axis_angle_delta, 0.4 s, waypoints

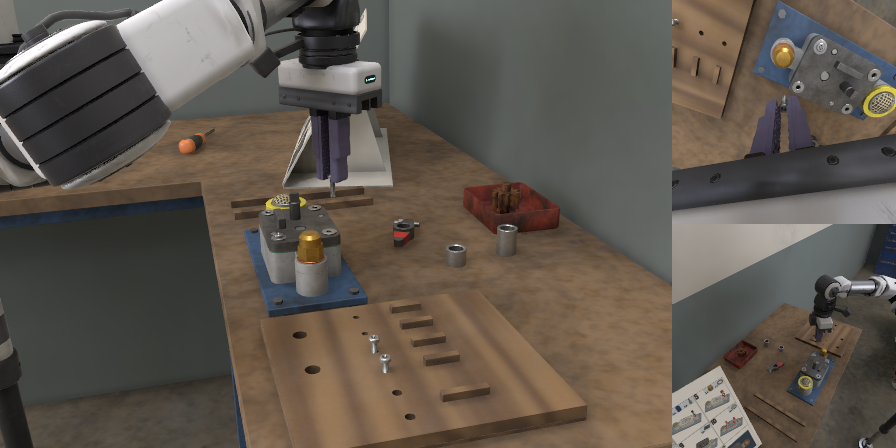R 573 -64 150, 0 -1 -100, -60 80 0, 10. Base. Camera 400 -822 383, 21 91 -36, 97 -24 -3

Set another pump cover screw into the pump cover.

position: 0.1 10.0 -0.9; rotation: 0.01 0.00 1.00 23.0; gripper: 0.0
base: 0.0 0.0 0.0
